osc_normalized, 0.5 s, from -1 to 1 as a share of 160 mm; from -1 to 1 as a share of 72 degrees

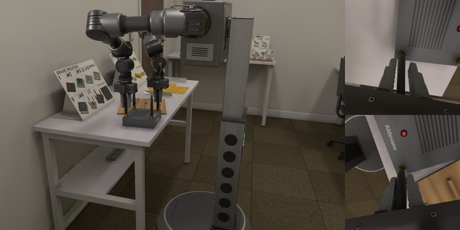R 307 -43 113, 0 0 -100, 100 0 0, 16. L 429 110 114, 0 0 -100, -100 1 0, 22. Base. Camera -197 1456 596, 25 -91 -34, -96 -28 2

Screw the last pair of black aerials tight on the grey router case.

[0.001, -0.001, 0.120, 0.000, 0.001, -0.003, 0.38, -0.002, 0.001, 0.110, 0.000, 0.000, 0.000, 0.38, 0.000, 0.000, 0.000]
